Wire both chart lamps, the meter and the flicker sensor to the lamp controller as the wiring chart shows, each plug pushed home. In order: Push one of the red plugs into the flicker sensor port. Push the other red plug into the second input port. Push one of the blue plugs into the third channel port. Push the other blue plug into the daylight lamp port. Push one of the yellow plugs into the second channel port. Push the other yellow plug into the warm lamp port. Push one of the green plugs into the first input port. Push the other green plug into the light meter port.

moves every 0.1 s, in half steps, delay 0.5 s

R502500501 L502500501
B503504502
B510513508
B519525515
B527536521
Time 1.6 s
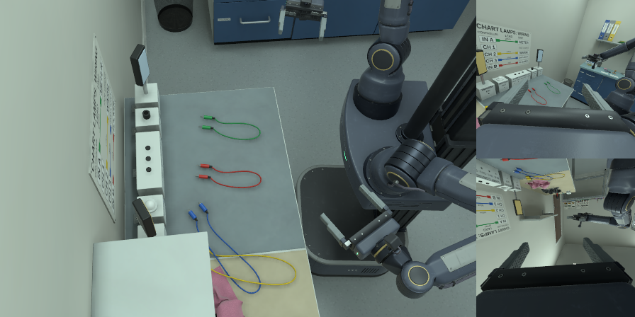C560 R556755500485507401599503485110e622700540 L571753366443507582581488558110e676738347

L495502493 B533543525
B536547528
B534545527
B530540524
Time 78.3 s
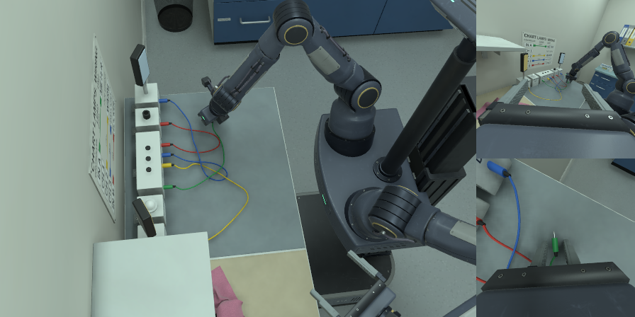C560 R488835479474592530576500565031e543715472 L560753324433507573573488568110e667738319

R502480496500496500500
R501458489500490500500
R499438475498484499500
R497436461498480499500
R493454432500474500500
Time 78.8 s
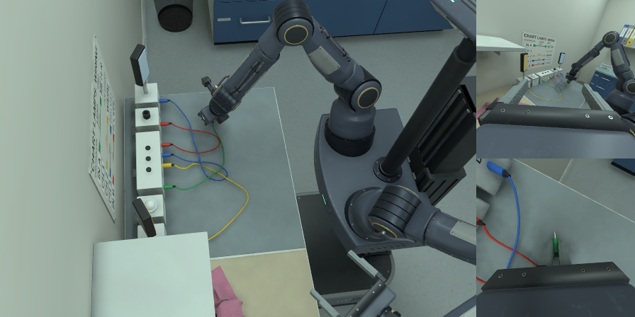C560 R488835479474592530576500565010e543715472 L560753324433507573573488568110e667738319

R491478407500470500500
R490494395500470500500
R489498393500470500500
R488500392500470500500
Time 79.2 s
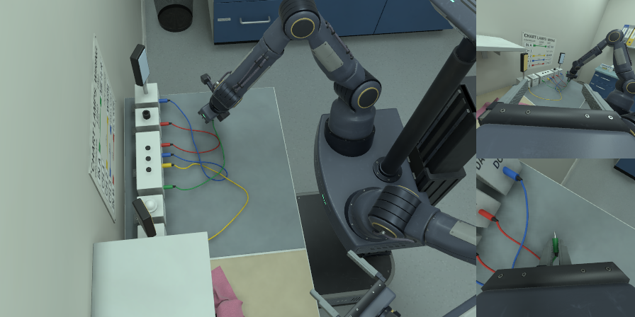C560 R487826476472592527571500571010e550709476 L560753324433507574573488568110e667738319

R488502390500470500500e480518464
R490502391499470502500
R489500393497470501500
R489500393498470499500
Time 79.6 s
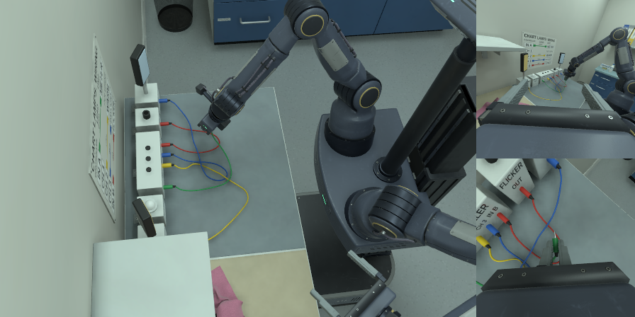C560 R485821456467592521554500584010e549710469 L560753324433507573572488568110e667738319

R488500390500468500500
R489500393499470502500
R490500391499470502500
R485504397498470499500
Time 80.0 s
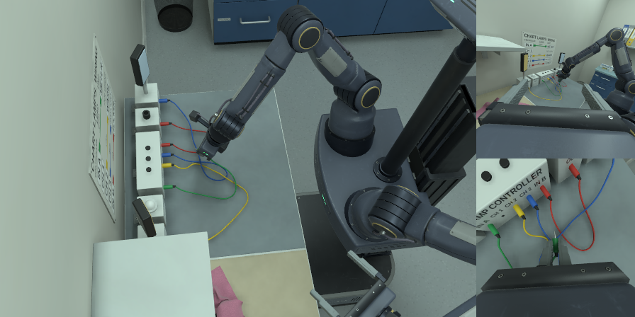C560 R482822431463592513533500595010e545713461 L560753324433507573572488568110e667738319

R478508407498470499500
R467516431499474502500
R462520455499478502500
R464520478497484501500
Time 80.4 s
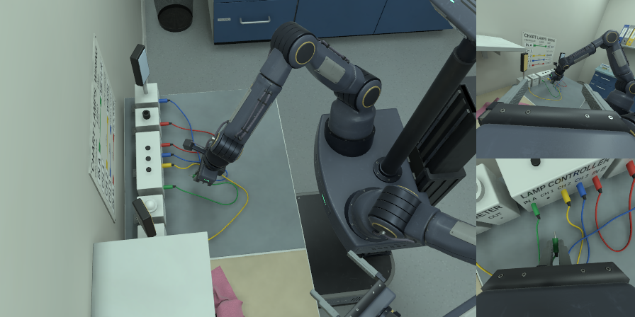C560 R480822410461592506514500599010e542719452 L560753324432507573572488568110e667738319

R472516493497490501500
R484508501
hold
R501498503
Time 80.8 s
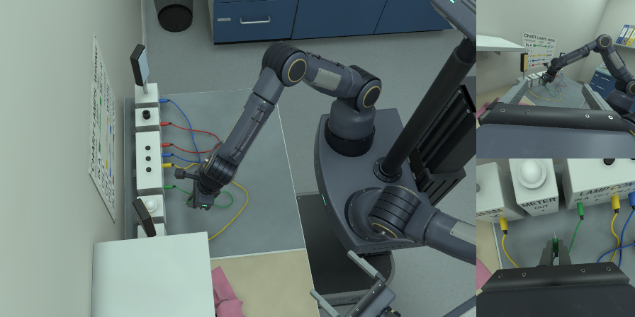C560 R474825393461592498494500600010e536728446 L560753324432507573572488568110e667738320

hold
R499498502
R488498501
R480500499501498503500
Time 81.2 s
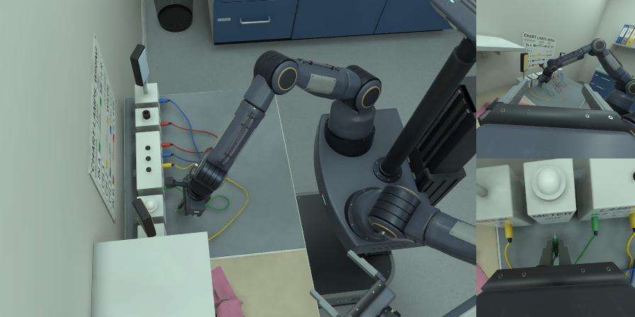C560 R469828391461592495488501599010e533732446 L560753324433507573573488568110e667738320

R480500499
R485498499
R491498500
R491498500
R491498500
